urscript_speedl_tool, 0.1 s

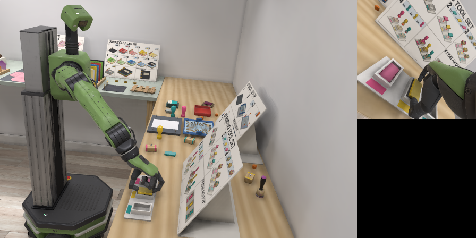R -53 651 875, -1 98 -21, 100 -1 -6, 30, tips 15 15 110, 16 77 111, 6 44 65, -10 42 57. Base. Camera 675, 4 39 92, 100 -10 0

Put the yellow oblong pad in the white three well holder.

speedl(in_tool([-0.002, 0.000, 0.005, -0.06, -0.07, 0.03]), a=5)
rq_move(181)
set_thumb([0.000, 0.000, 0.000])
set_index([0.000, 0.000, 0.000])
set_middle([0.000, 0.000, 0.000])
set_ring([0.000, 0.000, 0.000])
set_base([0.000, 0.000, 0.00])
